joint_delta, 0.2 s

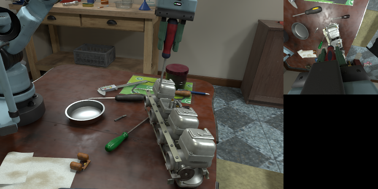R joints 34 43 71 -4 96 -95, 393 -283 263, -12 1 -99, 86 -49 -11, 31. Camera 26 -741 424, 47 74 -48, 85 -52 3

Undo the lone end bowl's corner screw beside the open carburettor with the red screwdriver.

R500498506501501192491
